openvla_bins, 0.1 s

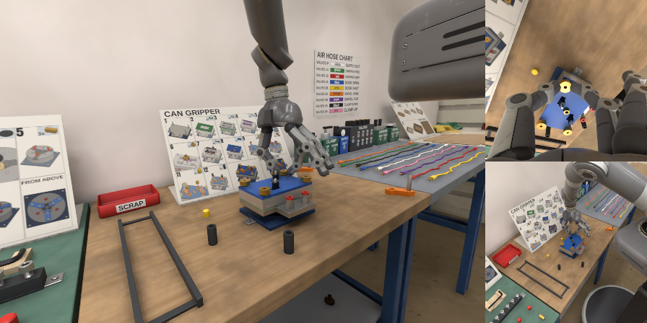R 109 17 575, 13 98 17, 84 -2 -54, 15, tips 0 -22 175, 30 107 170, 0 17 177, -30 106 170. Base. Camera 241, -6 -97 -22

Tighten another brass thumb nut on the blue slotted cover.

128 128 128 129 139 130 2 128 128 128 128 126 129 128 128 128 128 126 129 128 128 128
